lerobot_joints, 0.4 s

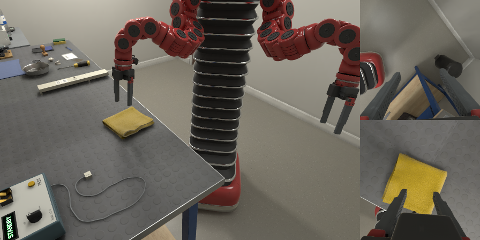R joints 40 6 -29 31 -64 -38 -50, 469 -394 1016, 17 -9 -98, -32 -95 3, 53. L joints 49 9 -31 26 -52 -39 -142, 543 370 1033, 24 -7 -97, 97 7 23, 80. Torso joints 873. Camera 1235 -34 1496, -80 -13 -58, -16 99 0
{"right_j1.pos": 39.8, "right_j2.pos": 6.1, "right_j3.pos": -29.2, "right_j4.pos": 30.7, "right_j5.pos": -64.4, "right_j6.pos": -38.0, "right_j7.pos": -50.2, "right_grip.pos": 67, "left_j1.pos": 49.1, "left_j2.pos": 8.5, "left_j3.pos": -30.6, "left_j4.pos": 26.2, "left_j5.pos": -52.4, "left_j6.pos": -39.4, "left_j7.pos": -142.3, "left_grip.pos": 100, "t1.pos": 873.0}

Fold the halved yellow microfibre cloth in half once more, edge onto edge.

{"right_j1.pos": 45.4, "right_j2.pos": 6.8, "right_j3.pos": -28.8, "right_j4.pos": 27.8, "right_j5.pos": -59.2, "right_j6.pos": -38.2, "right_j7.pos": -63.3, "right_grip.pos": 63, "left_j1.pos": 48.9, "left_j2.pos": 8.6, "left_j3.pos": -30.6, "left_j4.pos": 26.2, "left_j5.pos": -52.5, "left_j6.pos": -39.5, "left_j7.pos": -142.4, "left_grip.pos": 100, "t1.pos": 871.8}
